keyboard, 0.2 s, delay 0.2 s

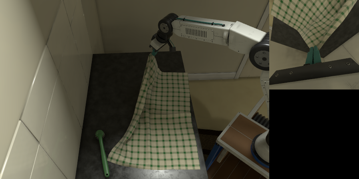R 83 843 945, -26 95 19, -66 -3 -75, 1. Camera 1096, -2 77 63, 100 3 0

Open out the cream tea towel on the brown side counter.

> a32 f8 w16 e5 j3 x1
